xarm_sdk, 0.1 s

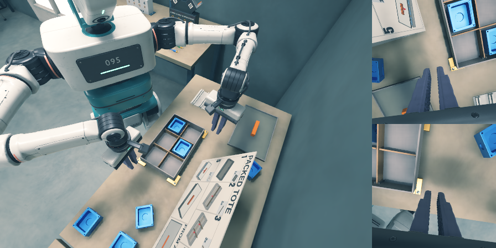R 387 -76 975, -1 0 -100, 52 -85 0, 13. L 431 271 1029, 0 0 -100, -92 -39 0, 13. Base. Camera 694 -44 1629, -47 30 -83, 48 87 4
right.set_servo_cartesian([386.8, -76.2, 975.4, -179.8, 0.3, 31.6])
right.set_gripper_position(86)
left.set_servo_cartesian([431.0, 271.5, 1029.3, 180.0, -0.2, -67.1])
left.set_gripper_position(87)
base.move(0.0, 0.0, 0.0)

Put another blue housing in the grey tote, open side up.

right.set_servo_cartesian([420.0, -83.0, 971.4, -180.1, -0.1, 22.1])
left.set_servo_cartesian([431.1, 271.5, 1029.3, 180.0, -0.2, -67.1])
left.set_gripper_position(89)
